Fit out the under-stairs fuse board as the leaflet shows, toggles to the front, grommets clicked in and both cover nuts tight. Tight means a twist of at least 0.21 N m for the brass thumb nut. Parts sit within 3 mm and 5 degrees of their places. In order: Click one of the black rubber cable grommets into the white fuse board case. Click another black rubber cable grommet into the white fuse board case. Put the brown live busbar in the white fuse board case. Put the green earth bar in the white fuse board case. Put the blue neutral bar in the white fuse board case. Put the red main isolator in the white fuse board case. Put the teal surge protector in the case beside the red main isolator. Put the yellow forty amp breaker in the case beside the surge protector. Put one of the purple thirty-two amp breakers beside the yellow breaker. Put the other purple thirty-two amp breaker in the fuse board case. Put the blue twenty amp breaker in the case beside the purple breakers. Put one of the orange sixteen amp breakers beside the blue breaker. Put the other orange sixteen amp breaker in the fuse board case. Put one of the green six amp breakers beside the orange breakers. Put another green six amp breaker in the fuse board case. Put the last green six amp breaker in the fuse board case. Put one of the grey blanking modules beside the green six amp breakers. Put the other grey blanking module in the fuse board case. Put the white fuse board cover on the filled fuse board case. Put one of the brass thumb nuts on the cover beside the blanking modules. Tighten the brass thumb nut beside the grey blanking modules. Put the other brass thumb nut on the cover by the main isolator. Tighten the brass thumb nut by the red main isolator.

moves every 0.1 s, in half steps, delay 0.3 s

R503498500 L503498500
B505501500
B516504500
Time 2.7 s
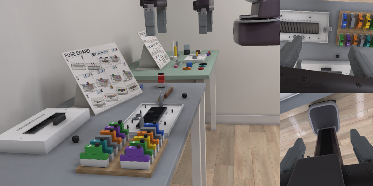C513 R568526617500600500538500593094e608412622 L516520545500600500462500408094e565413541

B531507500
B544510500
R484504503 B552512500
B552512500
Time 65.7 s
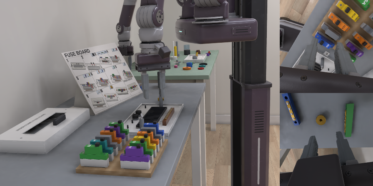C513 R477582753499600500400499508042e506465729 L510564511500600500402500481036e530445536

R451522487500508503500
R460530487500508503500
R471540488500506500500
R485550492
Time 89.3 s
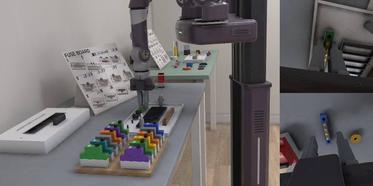C513 R497592738499600500401499511040e519471718 L501603623500600501597500475013e509477618

hold
L503504497500500500515
L503502497498500501510
L503500497
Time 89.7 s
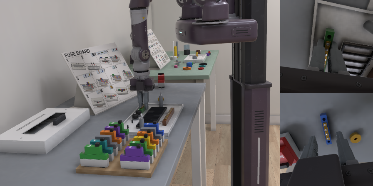C513 R497592738499600500401499511040e519471718 L501603623500600501597500475013e509477618

L503496497
L502496499
hold
hold
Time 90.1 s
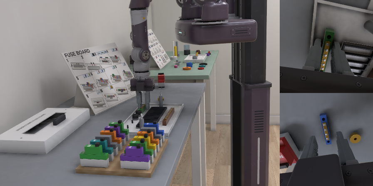C513 R497592738500600500401499511040e519471718 L501603623499600500597500475023e509477618

L502492499
L502484499
L503470500
L503456500
L503440500
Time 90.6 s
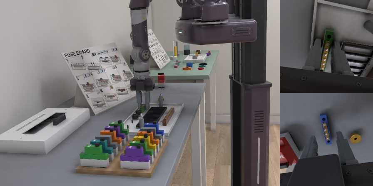C513 R497592738500600500401499511040e519471718 L501602623499600500597501475023e509475618

L502428496
L501424486500510497500
L500424473500520497500
L501436459499528498500
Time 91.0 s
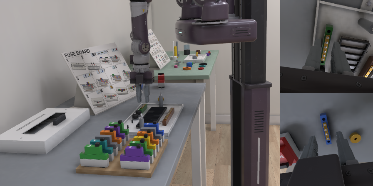C513 R497592738500600500401500511040e519471718 L501594623499600500597501475023e510467618

L500452449500534500500
L499468445500536500500
L499478445498536501500
L501486446497538500500
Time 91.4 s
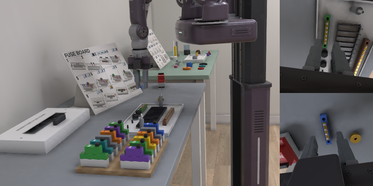C513 R497592738500600500401500511040e519471718 L500577618500600501592500461023e509450611

L499488445499538498500
L499490445499536498500
L499490445498536501500
L499490445498536501500
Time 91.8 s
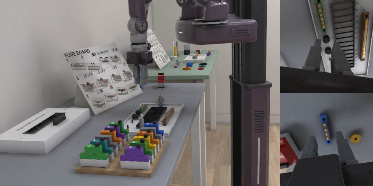C513 R497592738499600500401499511040e519471718 L499573607500600501578501437023e508446602

L501490446500536500500
L502492448500538500500
L502494448498536501500
L503494446497536500500
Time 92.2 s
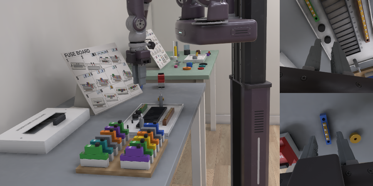C513 R497592738499600500401499511040e519471718 L498571597500600501562501421023e508444595

L504492444497538500500
L504494441500538500500
L504496441500536500500
L508498442498536501500
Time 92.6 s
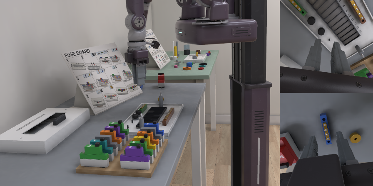C513 R497592738499600500401499511040e519471718 L498569586500600501539501408023e508442586

L511498443498536501500
L511500443500536500500
L511500443500536500500
L514498443498538501500
